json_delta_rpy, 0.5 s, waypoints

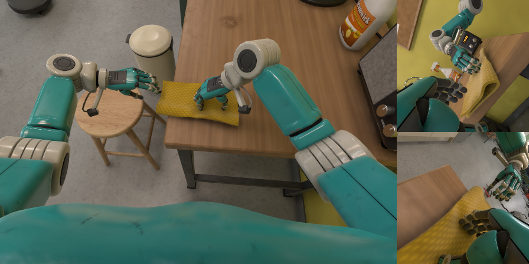R 355 -7 18, -1 -10 -99, 4 99 -10, 42, tips 10 5 82, 14 57 83, 2 57 83, -8 57 81, -18 58 72. L 375 150 25, 18 -51 -84, -7 84 -53, 42, tips 10 -5 82, 14 -57 83, 2 -57 83, -8 -58 80, -19 -59 72. Camera 108 6 414, 41 3 -91, 8 -100 0

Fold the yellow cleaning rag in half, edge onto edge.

{"right": {"position": {"x": 0.3, "y": 0.2, "z": 2.2}, "rotation": {"roll": -0.1, "pitch": 0.1, "yaw": 0.0}, "grip": 0.68, "thumb": {"thumb_x": -0.1, "thumb_y": 0.2, "thumb_z": 0.0}, "index": {"index_x": -0.2, "index_y": 0.9, "index_z": 0.2}, "middle": {"middle_x": -0.7, "middle_y": 1.4, "middle_z": 0.6}, "ring": {"ring_x": 0.6, "ring_y": 0.0, "ring_z": -0.1}, "little": {"little_x": -0.4, "little_y": -0.4, "little_z": 0.4}}, "left": {"position": {"x": 2.3, "y": -47.5, "z": -17.7}, "rotation": {"roll": -5.6, "pitch": -0.4, "yaw": -0.8}, "grip": 0.67, "thumb": {"thumb_x": 0.0, "thumb_y": -0.4, "thumb_z": 0.0}, "index": {"index_x": 0.0, "index_y": 0.3, "index_z": 0.0}, "middle": {"middle_x": 0.0, "middle_y": 0.2, "middle_z": 0.0}, "ring": {"ring_x": 0.0, "ring_y": 0.1, "ring_z": 0.0}, "little": {"little_x": 0.1, "little_y": 0.0, "little_z": 0.5}}}
